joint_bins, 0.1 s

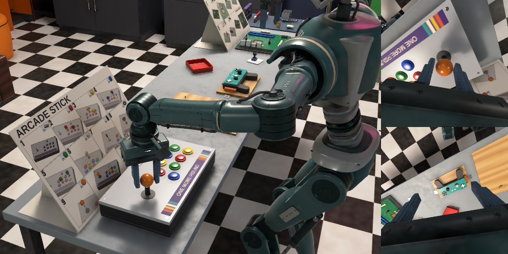R joints -23 134 45 117 131 -83 51, 353 -222 1146, 0 0 -100, 0 100 0, 110. L joints 68 108 -77 98 -84 80 138, 268 602 955, 0 0 -100, 52 85 0, 41. Torso joints 402. Base. Camera -300 1214 1629, 49 -69 -53, -81 -58 1

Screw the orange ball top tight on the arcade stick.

128 128 128 128 128 128 128 255 126 128 129 128 128 127 154 96 128 128 128 128
